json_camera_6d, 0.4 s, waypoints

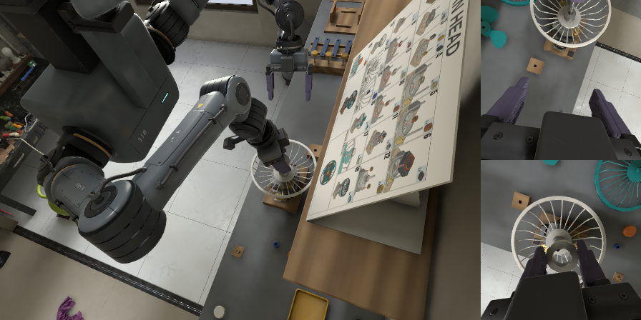R 109 -1 810, 45 41 79, 14 84 -52, 47. L 139 -184 883, 8 86 51, -96 -7 27, 94. Base. Camera 907, -20 -48 -85
{"right": {"position": [0.109, -0.001, 0.810], "rotation": [0.883, -0.344, -0.318, 0.143, 0.844, -0.517], "gripper": 0.047}, "left": {"position": [0.139, -0.184, 0.883], "rotation": [-0.268, 0.513, -0.815, -0.960, -0.070, 0.272], "gripper": 0.094}, "base": [0.000, 0.000, 0.000]}

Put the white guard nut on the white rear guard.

{"right": {"position": [0.119, 0.007, 0.844], "rotation": [0.883, -0.345, -0.319, 0.144, 0.845, -0.515], "gripper": 0.037}, "left": {"position": [0.139, -0.184, 0.883], "rotation": [-0.276, 0.514, -0.812, -0.958, -0.076, 0.277], "gripper": 0.094}, "base": [0.000, 0.000, 0.000]}
